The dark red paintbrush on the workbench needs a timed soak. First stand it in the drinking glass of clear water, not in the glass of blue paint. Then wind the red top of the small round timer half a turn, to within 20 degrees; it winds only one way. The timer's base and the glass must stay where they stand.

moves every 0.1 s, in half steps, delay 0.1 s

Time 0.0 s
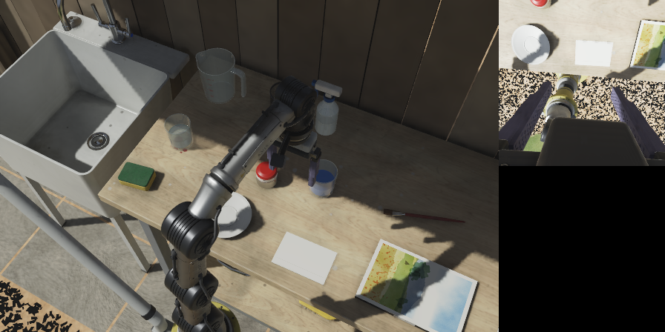C556 R512735397500600500588500452080e465700349

hold
R504502501
R509502503500502500500
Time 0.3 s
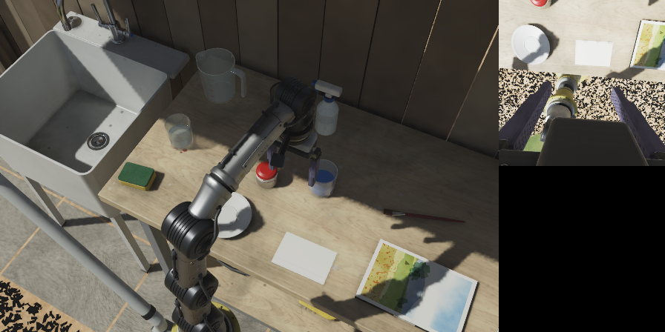C556 R512735397500600500588500452080e465700349

R519506505500504500500
R530508505501506498500
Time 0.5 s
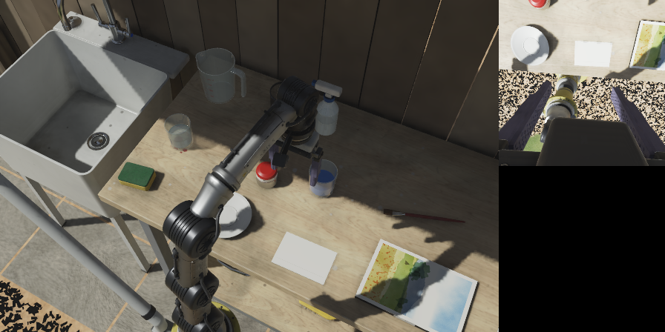C556 R513735398500600500587500451080e466700349

R540512508501508498500
R549516512501508498496
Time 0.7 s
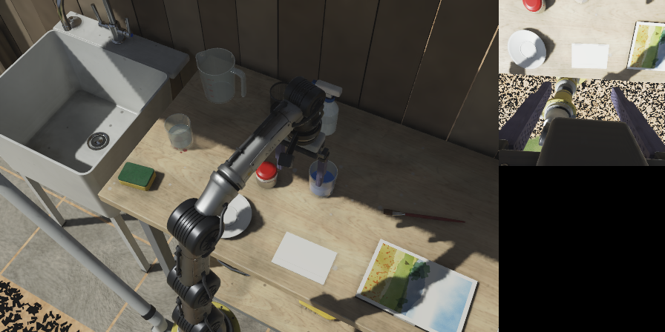C556 R516736398501600500587500450080e468700351

R559520513501510498500
R565524513501514496500
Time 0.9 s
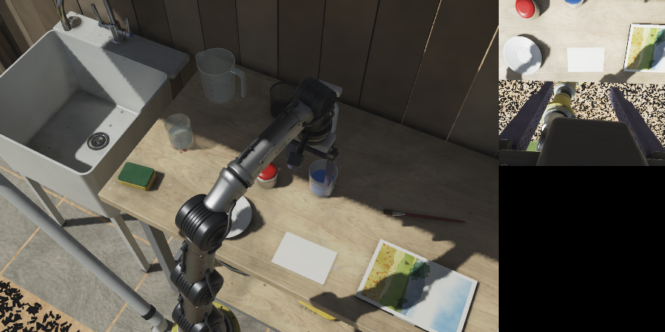C556 R523738400501600501584499446076e471701353

R569528515501516496500
R575532517501516496495
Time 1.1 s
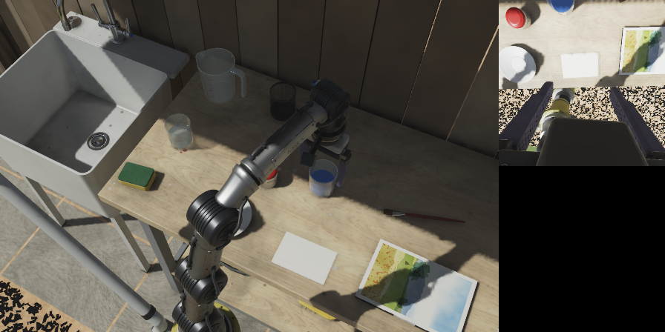C556 R530741401503600501581499442076e475702356

R580534519501516496500
R584536520502518494500
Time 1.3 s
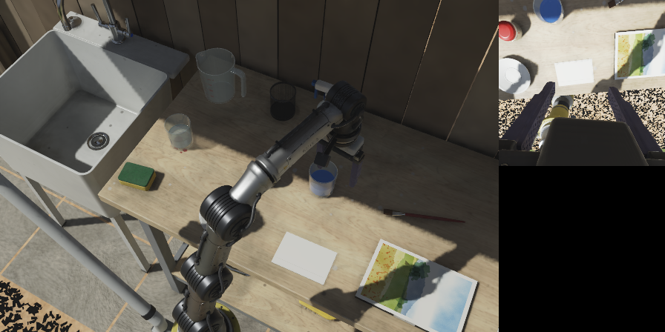C556 R536744403503600501578498438071e481704359

R584540520502520494500
R584544520502520494495
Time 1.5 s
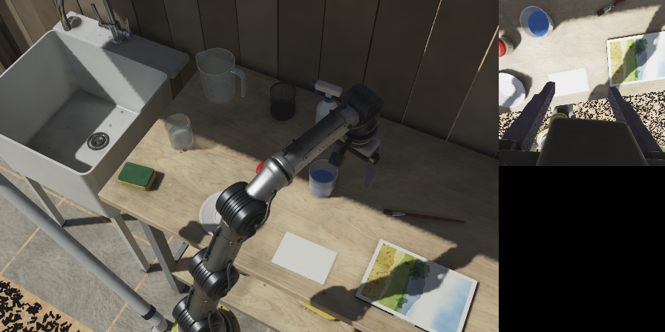C556 R548749405505600502573497431071e487707363

R580548519504520495500
R578550520504522495497
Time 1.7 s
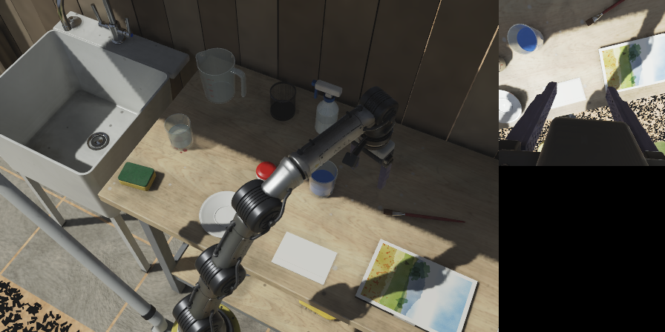C556 R555753407507600502568497427066e494711366

R577550522502522494500
R576550519502524494497
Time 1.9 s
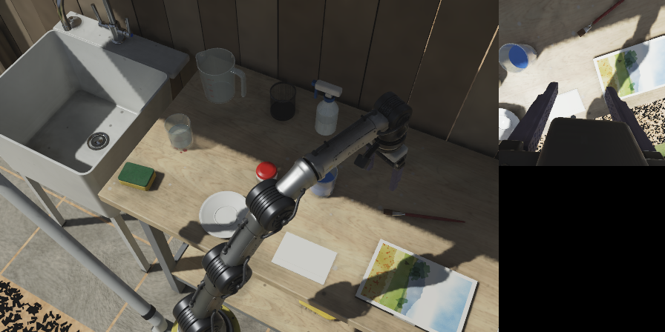C556 R566759410509600502560497420063e500715369

R571554515502524494500
R567558514503524492497
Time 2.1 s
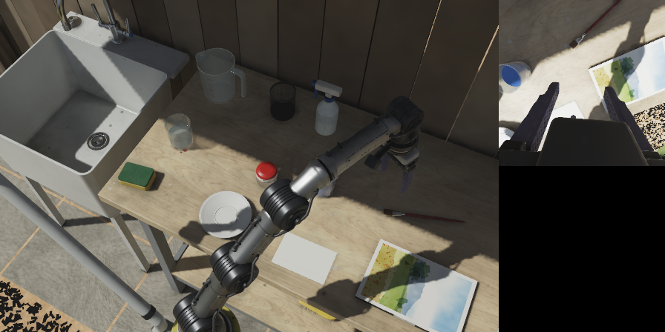C556 R574765412511599502552496415060e507720372

R560558516503524492500
R556558516502524494497
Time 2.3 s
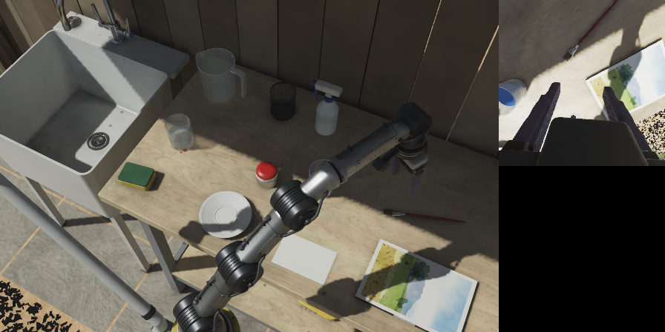C556 R581772413514599502544496410057e512725374

R554556516504522495500
R549554512504522495497
